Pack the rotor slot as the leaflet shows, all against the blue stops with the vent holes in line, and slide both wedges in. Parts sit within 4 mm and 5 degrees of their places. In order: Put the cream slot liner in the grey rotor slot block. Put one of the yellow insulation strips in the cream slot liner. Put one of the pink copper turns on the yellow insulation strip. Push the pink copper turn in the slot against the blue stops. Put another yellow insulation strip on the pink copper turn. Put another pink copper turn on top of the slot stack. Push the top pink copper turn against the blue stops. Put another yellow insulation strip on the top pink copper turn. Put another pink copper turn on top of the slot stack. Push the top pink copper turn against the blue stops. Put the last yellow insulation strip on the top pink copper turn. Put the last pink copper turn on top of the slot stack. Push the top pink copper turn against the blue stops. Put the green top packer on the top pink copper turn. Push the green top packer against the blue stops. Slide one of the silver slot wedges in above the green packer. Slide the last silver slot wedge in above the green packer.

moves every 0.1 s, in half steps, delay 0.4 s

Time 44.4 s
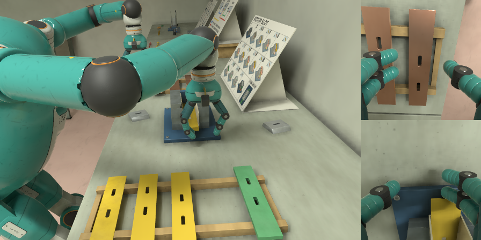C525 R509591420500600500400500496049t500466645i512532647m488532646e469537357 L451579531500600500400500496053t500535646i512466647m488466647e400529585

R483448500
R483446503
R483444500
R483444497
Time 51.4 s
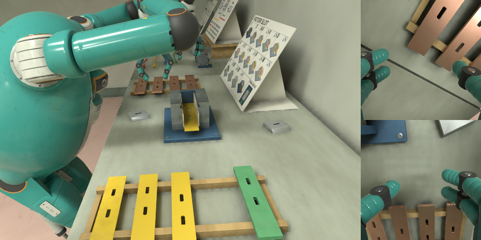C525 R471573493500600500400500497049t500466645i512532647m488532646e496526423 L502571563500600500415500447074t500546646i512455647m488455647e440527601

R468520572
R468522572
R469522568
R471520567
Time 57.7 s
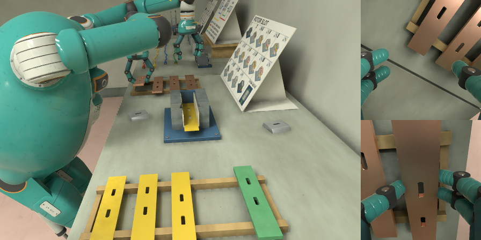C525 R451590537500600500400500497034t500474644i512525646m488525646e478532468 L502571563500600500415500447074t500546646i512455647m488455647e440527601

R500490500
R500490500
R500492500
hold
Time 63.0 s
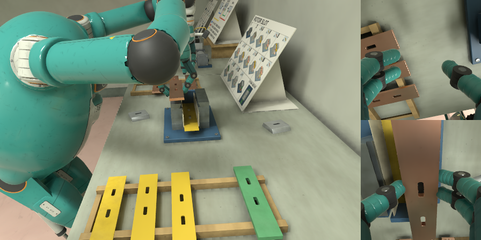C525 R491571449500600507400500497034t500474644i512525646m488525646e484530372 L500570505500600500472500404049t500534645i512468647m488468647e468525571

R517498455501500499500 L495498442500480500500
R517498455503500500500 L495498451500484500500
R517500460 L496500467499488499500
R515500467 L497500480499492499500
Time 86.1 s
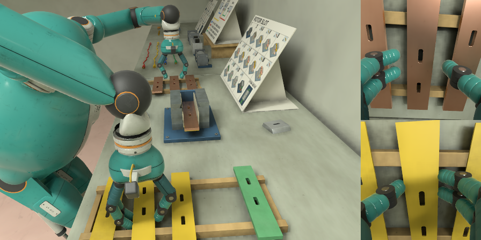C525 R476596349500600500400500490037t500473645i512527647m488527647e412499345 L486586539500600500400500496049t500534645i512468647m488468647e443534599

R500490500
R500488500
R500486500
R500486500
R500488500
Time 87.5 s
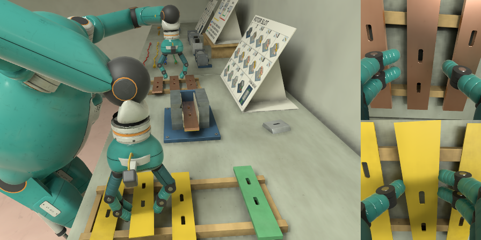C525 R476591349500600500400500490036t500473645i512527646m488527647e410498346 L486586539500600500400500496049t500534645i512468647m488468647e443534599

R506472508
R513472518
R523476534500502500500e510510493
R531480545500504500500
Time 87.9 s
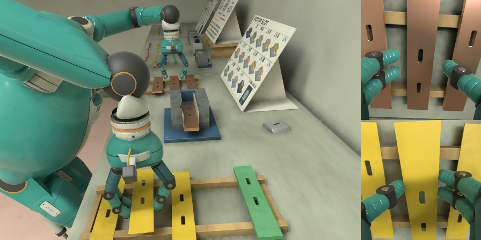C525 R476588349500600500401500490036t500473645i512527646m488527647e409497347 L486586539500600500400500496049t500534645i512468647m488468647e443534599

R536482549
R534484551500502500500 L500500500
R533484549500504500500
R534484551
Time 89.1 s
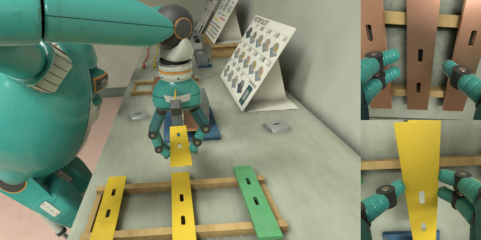C525 R495575378500600500400500496036t500473645i512527646m488527647e430508342 L486586539500600500400500496049t500534645i512468647m488468647e443534599

R507500552
R507500552503500500500
R506500554
R506500557
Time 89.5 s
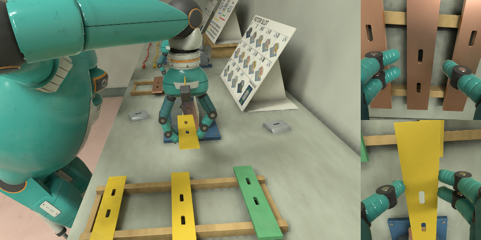C525 R498574387500600500400500497036t500473645i512527646m488527647e437514342 L486586539500600500400500496049t500534645i512468647m488468647e443534599

R505500555m500495498e551524520
R505502552
R503502554
R502502555
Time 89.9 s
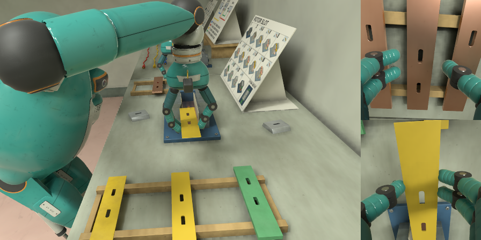C525 R499574399500600501400500497036t500473645i512527646m488527647e447521343 L486586539500600500400500496049t500534645i512468647m488468647e443534599

R505502549t500503500i500498500m500499501
R504502541t500498501i500501501m500501502
R504502530
R502500518
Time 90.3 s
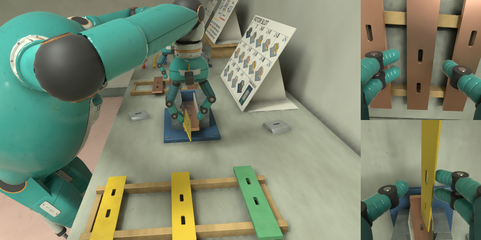C525 R500574411500600501400500497029t500477644i512523646m488523645e458526348 L486586539500600500400500496049t500534645i512468647m488468647e443534599

hold
hold
R500500500
Rt500495502i500504501m500504501
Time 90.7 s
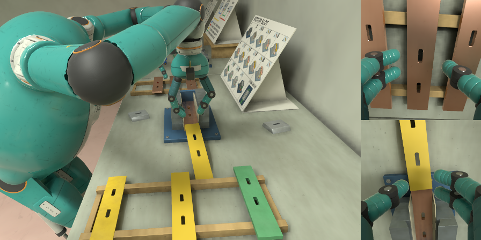C525 R501575419500600501400500497030t500476645i512523647m488524647e467531353 L486586539500600500400500496049t500534645i512468647m488468647e443534599

Rt500482505i500517504m500514503
Rt500464504i500536503m500532503
Rt500457499i500537501m500538502
Rt500469496i500531497m500533497
Rt500484496i500520496
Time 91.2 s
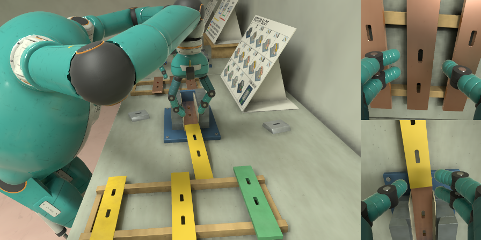C525 R501575419500600501400500497035t500473646i512525647m488525648e467531354 L486586539500600500400500496049t500534645i512468647m488468647e443534599

Rt500492497i500512497m500512496
hold
Rt500499500
Rt500501500i500499499m500499499
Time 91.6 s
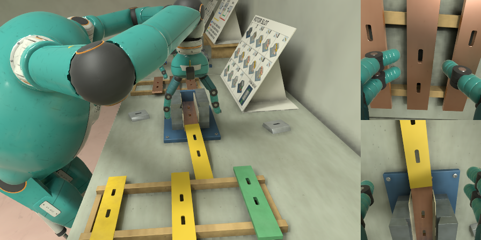C525 R501575419500600501400500497121t500430647i512568648m488567649e467531353 L486586539500600500400500496049t500534645i512468647m488468647e443534599

Rt500512500i500490500m500490500
R500502497i500489500m500488500
R500504494t500510499i500489500m500489500
R500504492503498500500t500507499i500490499m500489499
R501506490t500506500i500490500m500489500
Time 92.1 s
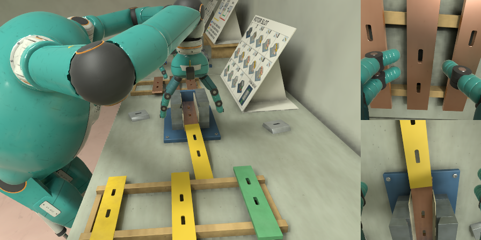C525 R501575419500600501400500497126t500427646i512573647m488573647e467531353 L486586539500600500400500496049t500534645i512468647m488468647e443534599

R503508489504498501500t500505500i500489500m500488500
R503508489506500500500t500506500i500488500m500488498
R501508487504500499500t500507500i500489497m500488494
R501508487504498499500t500508500i500489492m500487488
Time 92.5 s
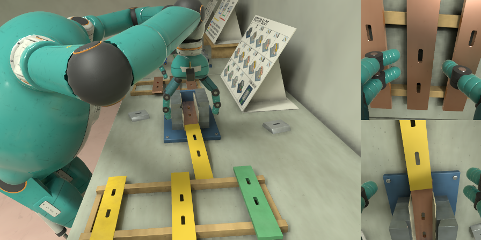C525 R501575418500600502400500496102t500440646i512559647m488558647e466530352 L486586539500600500400500496049t500534645i512468647m488468647e443534599

R503508489504498501500t500508499i500487485m500489486
R503508489504498501500t500509496i500492489m500496493
R503508486504498499500t500509492m500498495
R501508487504498499500t500509489i500499496
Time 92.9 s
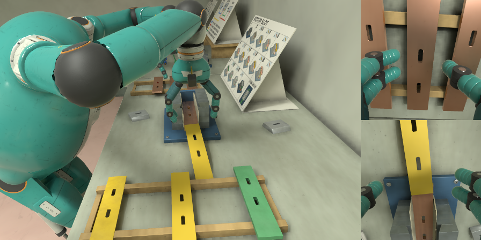C525 R501577416500600505400500496080t500447646i512545646m488543645e462530350 L486586539500600500400500496049t500534645i512468647m488468647e443534599

R500510489504500501500t500506492
R501508490504500501500t500504494i500499498
R501508487504498499500t500503496
R501508487504498499500t500503498i500499500m500499500
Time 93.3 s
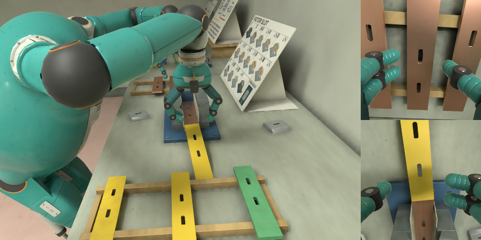C525 R502579413500600508400501494058t500458642i512533633m488533633e459529348 L486586539500600500400500496049t500534645i512468647m488468647e443534599

R500508489504498501500t500501502i500498500m500497499
R503508489504500501500t500499500i500500501m500500499
R503508489504500499500t500500499i500501500m500501500
R503508489504498499500t500501497i500501500
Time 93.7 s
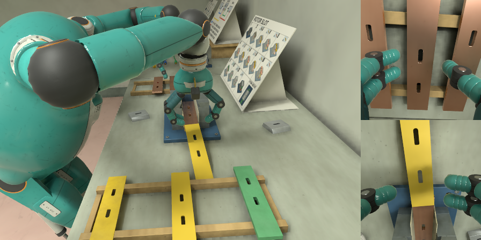C525 R502581410500599512400501493050t500466632i512532631m488532631e455527345 L486586539500600500400500496049t500534645i512468647m488468647e443534599

R501506487503498500500
R501506487504498501500
R501508487506498500500t500500499
R501508487
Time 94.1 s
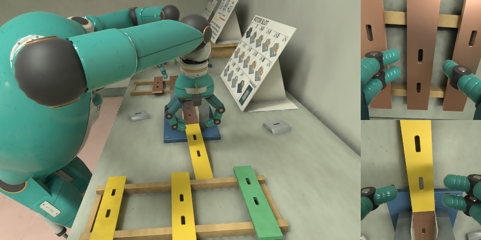C525 R503582408500599515400501492049t500466632i512532631m488531630e452526344 L486586539500600500400500496049t500534645i512468647m488468647e443534599

R501508487503500500500
R503508489506498500500
R504506487
R503506489503500500500
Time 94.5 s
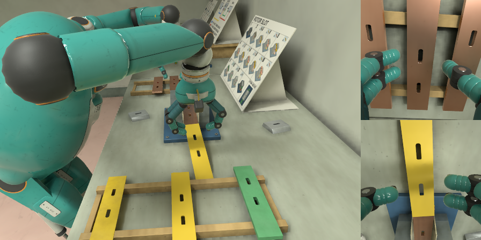C525 R503584405499598518400501491048t500467630i512532631m488532631e449524343 L486586539500600500400500496049t500534645i512468647m488468647e443534599

R501506490503500500500
R501506493503498500500
R501504496
hold
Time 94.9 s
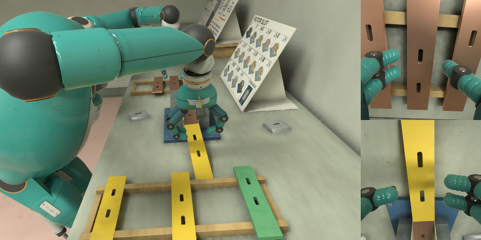C525 R504585403499598521401501490048t500467630i512532631m488532631e447523342 L486586539500600500400500496049t500534645i512468647m488468647e443534599

hold
R500502500
R500504500
R500508500
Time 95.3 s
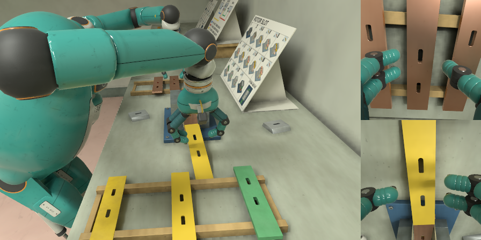C525 R504587402499597523401502489048t500467630i512532631m488532631e446523342 L486586539500600500400500496049t500534645i512468647m488468647e443534599

R499512499
R499514499
R499516499
R500516500
R500516500
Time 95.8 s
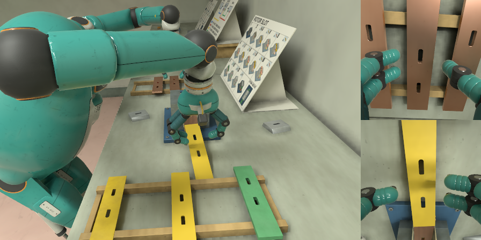C525 R504588402499597523401501489048t500467630i512532631m488532631e446523342 L486586539500600500400500496049t500534645i512468647m488468647e443534599

R500516497
R499516499
R500514500
R500514500
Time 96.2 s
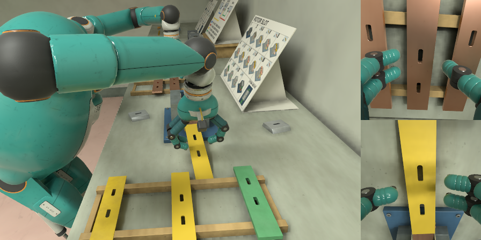C525 R504591401499597523401501489048t500467630i512532631m488532631e446524342 L486586539500600500400500496049t500534645i512468647m488468647e443534599

R501514499
R501514499
R500510500
R500506500
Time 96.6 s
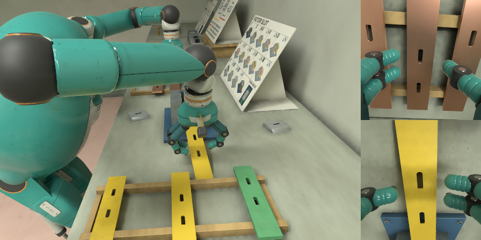C525 R504594401499597523401501489048t500467630i512532631m488532631e447525342 L486586539500600500400500496049t500534645i512468647m488468647e443534599

hold
hold
hold
Rt500508500i500492500m500491500
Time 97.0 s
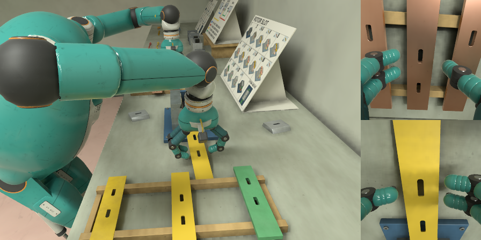C525 R504597401499597523401501489048t500467630i512532631m488532631e447526342 L486586539500600500400500496049t500534645i512468647m488468647e443534599

Rt500511500i500488500m500488500
Rt500511500i500488500m500488500
Rt500511500i500488500m500488500
Rt500500499i500499499m500499499
Rt500501497i500499498m500499498
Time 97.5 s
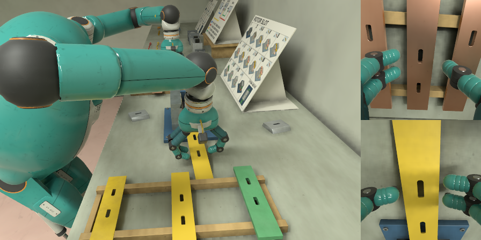C525 R504597401499597523401501489041t500470630i512529631m488529631e447526342 L486586539500600500400500496049t500534645i512468647m488468647e443534599

hold
hold
hold
hold
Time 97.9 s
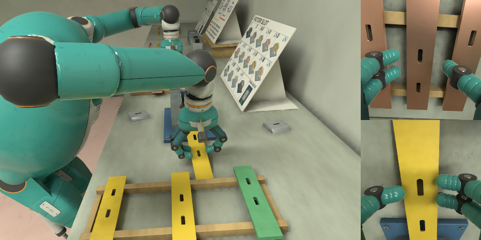C525 R504597401499597523401502489032t500474631i512523632m488523632e447526342 L486586539500600500400500496049t500534645i512468647m488468647e443534599

R500500500
R500498500
R500496500
R500494500
R500494500
R499494499
R500496497
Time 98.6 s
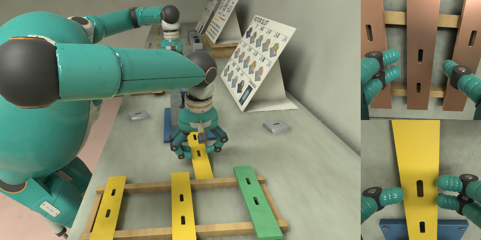C525 R504597401499597523401501489033t500474629i512524630m488523630e447526342 L486586539500600500400500496049t500534645i512468647m488468647e443534599

R500496497
R500496500
R500496500
hold
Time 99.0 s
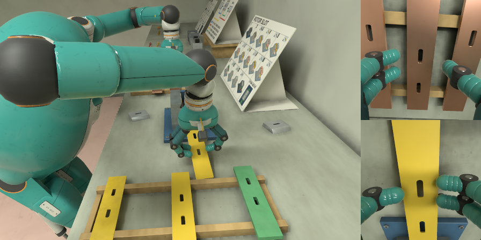C525 R504596401499597523401501489033t500474629i512524630m488524630e447525342 L486586539500600500400500496049t500534645i512468647m488468647e443534599

hold
hold
R500496500
R500492500497502500500
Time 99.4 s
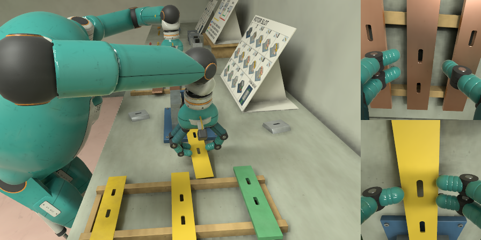C525 R504595401499597523401501489033t500474629i512524630m488524630e446525342 L486586539500600500400500496049t500534645i512468647m488468647e443534599

R499484504494502500500
R497478506493502501500
R496474507492502500500
R496472507489504500500
R497470506489504500500
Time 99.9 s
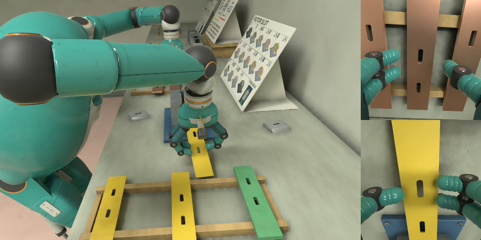C525 R504594400499598522401501490033t500474629i512524630m488524630e446525342 L486586539500600500400500496049t500534645i512468647m488468647e443534599

R497468506489504500500
R497468506489502500500
R496470507489502500500
R494474509489504500500
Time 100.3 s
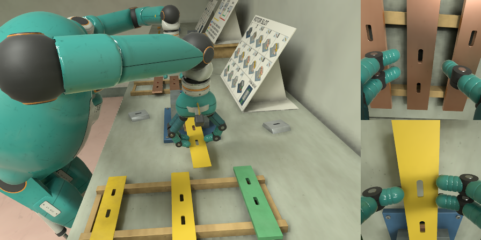C525 R503589402499599515400501492033t500474629i512524630m488524630e448525343 L486586539500600500400500496049t500534645i512468647m488468647e443534599

R496478513492504500500
R499482518493502501500
R499486521494500500500
R500492528496500499500
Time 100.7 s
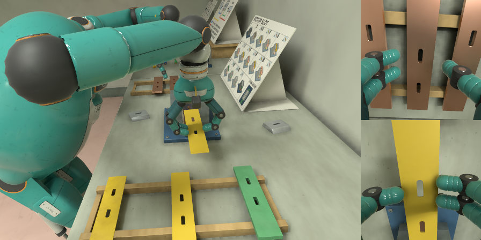C525 R502582403500600507400500494033t500474629i512524630m488524630e451526344 L486586539500600500400500496049t500534645i512468647m488468647e443534599

R500496534497500500500
R499498535
R499498535
R499500535e527506518
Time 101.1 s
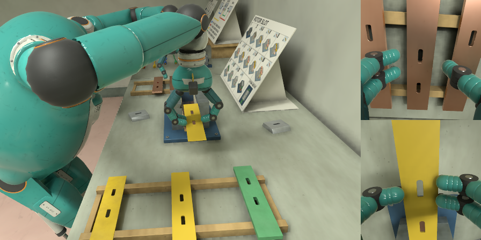C525 R502578407500600501400500496033t500474629i512524630m488524630e458529347 L486586539500600500400500496049t500534645i512468647m488468647e443534599

R497500534
R499500535
R499500535
R499500533
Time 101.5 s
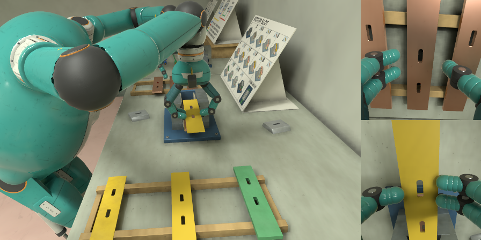C525 R501577414500600500400500496033t500474629i512524630m488524630e463531350 L486586539500600500400500496049t500534645i512468647m488468647e443534599

R497498528
R500500520
R500502511t500501500
R500500506
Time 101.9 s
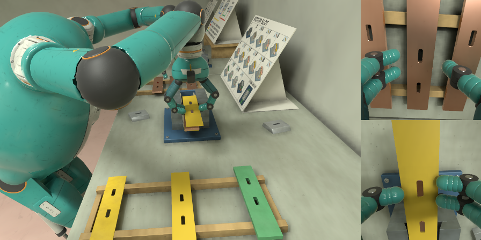C525 R501577422500600500400500496033t500474629i512524630m488524630e471534356 L486586539500600500400500496049t500534645i512468647m488468647e443534599

hold
hold
hold
R500502500
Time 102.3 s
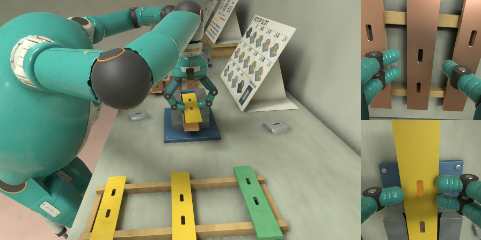C525 R501577426500600500400500496033t500474629i512524630m488524630e473535358 L486586539500600500400500496049t500534645i512468647m488468647e443534599

R500504500
R500508500
R500512500
R500516500
R499516501
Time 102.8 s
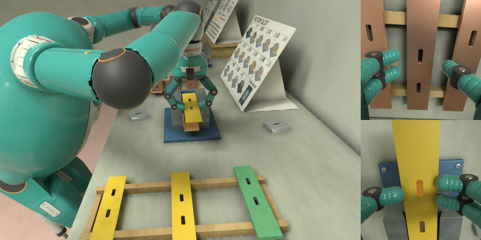C525 R501578426500600500400500496033t500473629i512524630m488523630e473535358 L486586539500600500400500496049t500534645i512468647m488468647e443535599

R499516501
R500516500
R500516500
R500514500
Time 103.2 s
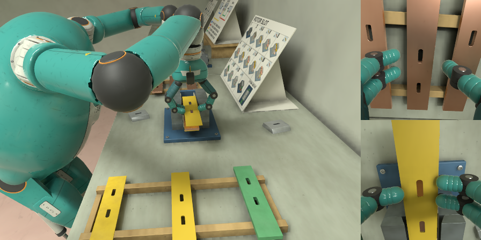C525 R501580426500600500400500496033t500473629i512524630m488523630e473536358 L486586539500600500400500496049t500534645i512468647m488468647e443535599

R500514500
R500514500
R499514501
R499514501
